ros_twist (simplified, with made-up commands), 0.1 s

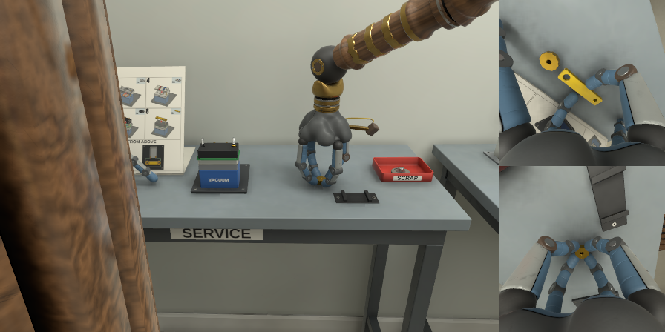R 614 -470 20, 0 0 -100, -29 96 0, 21, tips 0 -20 177, 21 0 178, 0 21 177, -20 -1 178. L 677 104 1, 0 0 -100, -100 5 0, 27, tips 0 23 163, 146 0 157, 0 -23 163, -140 0 163. Base. Camera -231 -221 465, 90 -7 -43, -9 -100 -2

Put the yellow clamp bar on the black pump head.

right_twist: {linear: {x: 0.000, y: 0.000, z: 0.000}, angular: {x: 0.00, y: 0.00, z: 0.00}}
right_gripper: {position: 0.006}
right_thumb: {thumb_x: 0.000, thumb_y: 0.000, thumb_z: 0.000}
right_index: {index_x: 0.000, index_y: 0.000, index_z: 0.000}
right_middle: {middle_x: 0.000, middle_y: 0.000, middle_z: 0.000}
right_ring: {ring_x: 0.000, ring_y: 0.000, ring_z: 0.000}
left_twist: {linear: {x: 0.000, y: 0.000, z: 0.000}, angular: {x: 0.00, y: 0.00, z: 0.00}}
left_gripper: {position: 0.018}
left_thumb: {thumb_x: 0.000, thumb_y: -0.026, thumb_z: 0.000}
left_index: {index_x: 0.000, index_y: 0.000, index_z: 0.000}
left_middle: {middle_x: 0.000, middle_y: 0.021, middle_z: 0.002}
left_ring: {ring_x: 0.000, ring_y: 0.000, ring_z: 0.000}
cmd_vel: {linear: {x: 0.000, y: 0.000}, angular: {z: 0.00}}
